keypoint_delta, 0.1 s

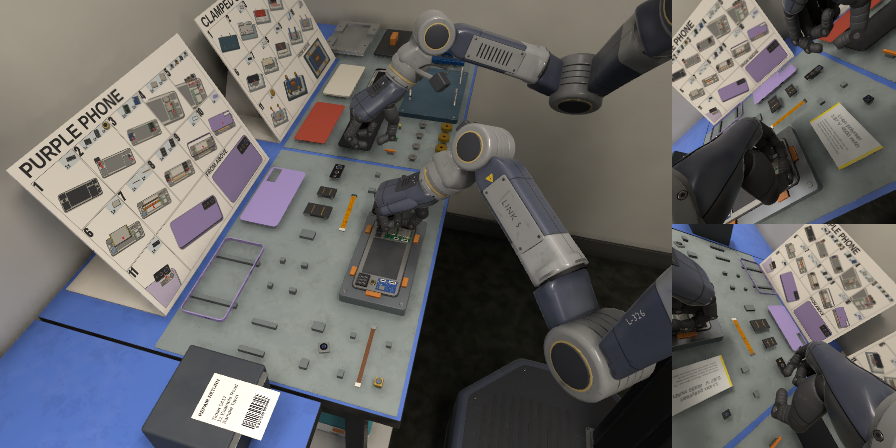R 56 568 785, 0 100 0, -96 0 -27, 9, tips 17 30 107, 18 65 108, 7 43 74, -10 40 66, -21 39 60. L 91 616 606, -1 100 1, 95 1 -30, 0, tips 18 -40 106, 19 -51 106, 7 -44 65, -10 -42 58, -22 -41 52. Base. Camera 636, -2 71 71, 100 3 0

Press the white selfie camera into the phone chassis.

R500500500504500501495500499t500501500i500500500m500500500r500500500l499500499 L497492496508500496499501499t501497499i501503499m500500500r499500500l500500500 B500500500
